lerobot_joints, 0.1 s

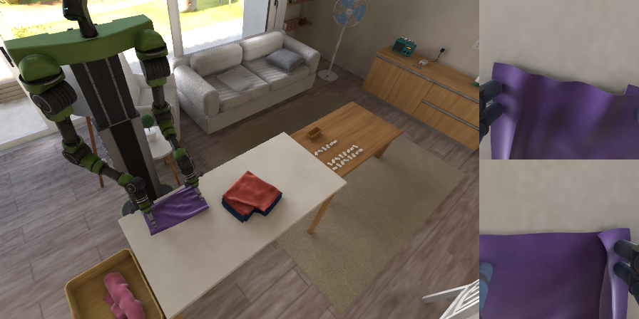R joints -30 -18 95 -29 -46 -133, 366 -101 797, 1 0 -100, -100 5 -1, 118, tips 0 -75 145, 12 60 147, -12 61 147. L joints -8 -21 98 -12 -41 -161, 367 195 795, -4 0 -100, 100 7 -4, 126, tips 0 84 141, 12 -62 146, -12 -62 147. Torso joints 756. Base. Camera 1217 -205 2140, -49 45 -75, 62 78 5
{"right_j1.pos": -29.7, "right_j2.pos": -17.8, "right_j3.pos": 95.4, "right_j4.pos": -29.0, "right_j5.pos": -45.9, "right_j6.pos": -133.1, "right_grip.pos": 94, "right_thumb_x.pos": 0.0, "right_thumb_y.pos": -74.9, "right_thumb_z.pos": 145.5, "right_index_x.pos": 11.5, "right_index_y.pos": 59.7, "right_index_z.pos": 146.6, "right_middle_x.pos": -11.5, "right_middle_y.pos": 60.5, "right_middle_z.pos": 146.7, "left_j1.pos": -8.4, "left_j2.pos": -20.6, "left_j3.pos": 97.6, "left_j4.pos": -12.3, "left_j5.pos": -40.6, "left_j6.pos": -161.0, "left_grip.pos": 100, "left_thumb_x.pos": 0.0, "left_thumb_y.pos": 84.4, "left_thumb_z.pos": 141.1, "left_index_x.pos": 11.5, "left_index_y.pos": -62.1, "left_index_z.pos": 146.4, "left_middle_x.pos": -11.5, "left_middle_y.pos": -61.8, "left_middle_z.pos": 146.6, "t1.pos": 756.1, "forward.pos": 0.0, "left.pos": 0.0, "turn_left.pos": 0.0}

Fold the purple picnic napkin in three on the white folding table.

{"right_j1.pos": -29.4, "right_j2.pos": -17.8, "right_j3.pos": 95.2, "right_j4.pos": -28.9, "right_j5.pos": -45.5, "right_j6.pos": -133.2, "right_grip.pos": 95, "right_thumb_x.pos": 0.0, "right_thumb_y.pos": -75.2, "right_thumb_z.pos": 145.4, "right_index_x.pos": 11.5, "right_index_y.pos": 62.4, "right_index_z.pos": 146.5, "right_middle_x.pos": -11.5, "right_middle_y.pos": 63.5, "right_middle_z.pos": 146.7, "left_j1.pos": -8.3, "left_j2.pos": -20.1, "left_j3.pos": 97.1, "left_j4.pos": -11.9, "left_j5.pos": -41.3, "left_j6.pos": -161.3, "left_grip.pos": 100, "left_thumb_x.pos": 0.0, "left_thumb_y.pos": 84.0, "left_thumb_z.pos": 141.2, "left_index_x.pos": 11.5, "left_index_y.pos": -61.8, "left_index_z.pos": 146.4, "left_middle_x.pos": -11.5, "left_middle_y.pos": -61.9, "left_middle_z.pos": 146.5, "t1.pos": 755.7, "forward.pos": 0.1, "left.pos": -0.2, "turn_left.pos": 0.0}
